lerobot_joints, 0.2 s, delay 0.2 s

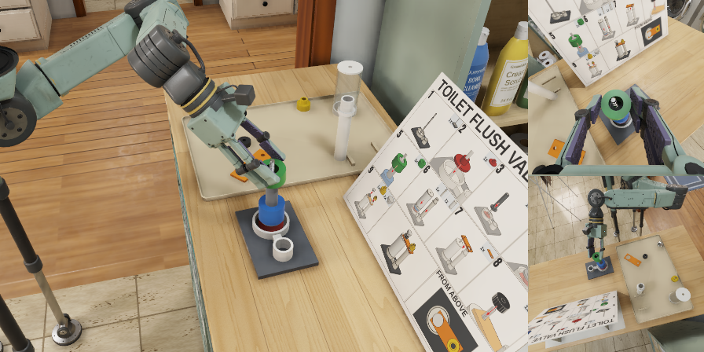R joints -24 106 67 116 106 86 -57, 688 -315 1020, 61 -31 -73, -57 -81 -13, 45. Torso joints 579. Base. Camera 513 -931 1565, 19 72 -66, 97 -25 1
{"j1.pos": -24.4, "j2.pos": 105.7, "j3.pos": 67.4, "j4.pos": 116.1, "j5.pos": 105.9, "j6.pos": 85.9, "j7.pos": -56.7, "grip.pos": 38, "t1.pos": 578.7, "forward.pos": 0.0, "left.pos": 0.0, "turn_left.pos": 0.0}

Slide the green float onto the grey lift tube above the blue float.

{"j1.pos": -25.3, "j2.pos": 103.9, "j3.pos": 66.7, "j4.pos": 116.0, "j5.pos": 105.1, "j6.pos": 84.7, "j7.pos": -56.8, "grip.pos": 33, "t1.pos": 578.7, "forward.pos": 0.1, "left.pos": -0.1, "turn_left.pos": 0.0}
